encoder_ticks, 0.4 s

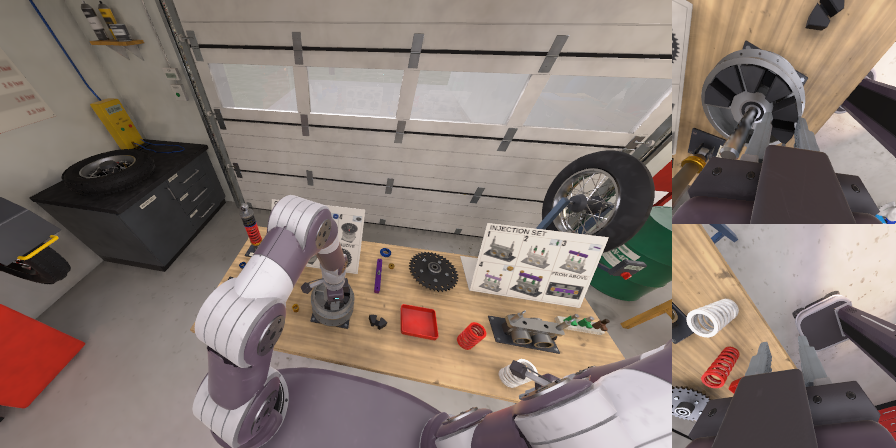R joints 60 14 32 121 1 13 47, 197 -421 180, 0 1 -100, -96 29 0, 40. L joints -14 25 35 101 0 19 -56, 391 104 145, 0 0 -100, -94 -34 0, 34. Torso joints 780. Base. Camera 22 16 880, 71 15 -69, 21 -98 0
2726,2209,2415,3428,2054,2192,2581,40,1885,2336,2448,3199,2045,2259,1412,34,780,0,0,2048

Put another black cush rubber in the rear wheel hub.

2726,2209,2416,3428,2054,2192,2580,40,1886,2361,2457,3184,2046,2240,1411,21,780,0,0,2048
